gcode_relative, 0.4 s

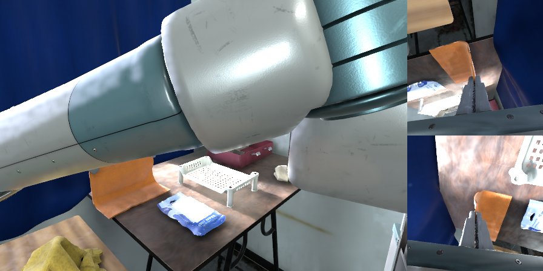R 690 -232 134, 25 29 -92, -95 26 -18, 3. L 749 -14 137, -6 -70 -71, 95 -25 17, 3. Base. Camera 70 454 461, 47 -84 -27, -87 -49 1

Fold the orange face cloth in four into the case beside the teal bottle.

T1 G91 G1 X-13.3 Y2.5 Z-14.0 A-1.8 B-2.6 C0.0 S0.0
T2 G91 G1 X-17.8 Y4.0 Z-15.0 A-0.1 B-4.0 C-0.1 S0.0
